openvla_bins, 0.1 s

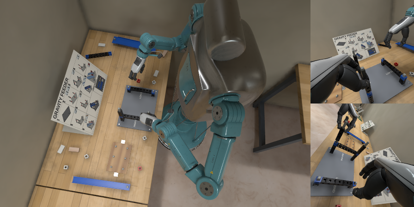R -101 -167 1220, -5 36 93, -63 71 -31, 41, tips 15 18 124, 21 75 125, 4 75 125. L -37 62 1127, 3 -14 99, 98 19 -1, 7, tips 16 -32 124, 15 -62 125, 7 -45 63. Base. Camera 1282, 5 -36 -93

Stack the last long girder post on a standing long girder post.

128 128 128 128 128 128 109 128 128 128 128 128 128 128 128 128 128 129 130 128 128 128 0 127 128 128 128 128 128 128 128 128 128 128 128
